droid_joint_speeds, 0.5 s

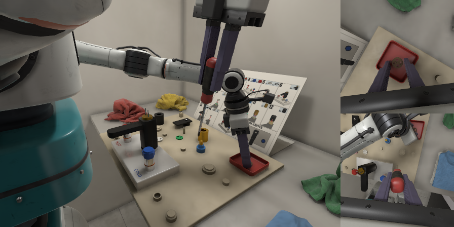R joints 115 42 -91 109 -63 88 -111, 395 -112 303, 0 21 -98, 0 -98 -21, 29. L joints 76 -10 -88 44 76 -68 4, 573 -114 33, 16 -20 -97, -78 -63 0, 39. Torso joints 354. Base. Camera 117 -397 382, 49 79 -36, 85 -53 -2

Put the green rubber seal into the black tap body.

[0.00, 0.00, 0.00, 0.00, 0.00, 0.00, 0.00, 1.00, 0.13, 0.10, 0.08, 0.20, 0.03, -0.17, 0.04, 0.70, 0.000, 0.000, 0.000, 0.000]
